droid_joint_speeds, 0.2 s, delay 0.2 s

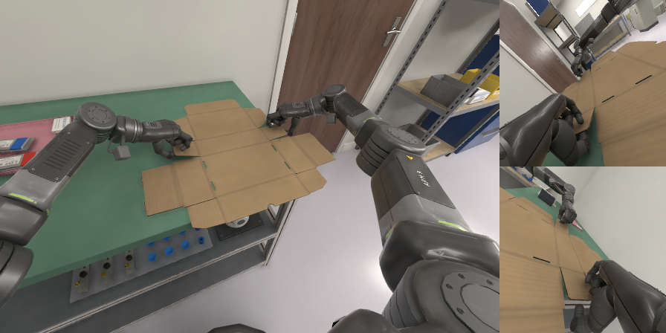R joints 83 55 -72 30 141 -79 -91, 605 -482 -3, 22 31 -93, 53 76 37, 27, tips 16 18 107, 16 76 108, 6 44 74, -10 40 66, -21 39 60. L joints 83 -3 -62 38 107 -61 -64, 626 -140 11, 2 -35 -94, -5 94 -35, 1, tips 17 -34 107, 19 -56 104, 6 -45 62, -10 -43 56, -22 -42 51. Torso joints 180. Base. Head -32 38. Camera 152 -48 442, 56 -41 -72, -52 -85 9

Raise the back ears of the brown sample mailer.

[0.01, 0.09, 0.02, 0.26, -0.04, 0.08, 0.14, 0.77, 0.004, 0.020, -0.005, 0.002, -0.016, -0.007, 0.000, -0.004, -0.010, 0.000, 0.000, -0.010, -0.001, 0.000, -0.010, 0.00, 0.00, 0.00, 0.00, 0.00, 0.00, 0.00, 1.00, 0.000, 0.000, 0.000, 0.000, 0.000, 0.000, 0.000, 0.000, 0.000, 0.000, 0.000, 0.000, 0.000, 0.000, 0.000, 0.000, 0.000, 0.000, 0.00, 0.00, 0.00]
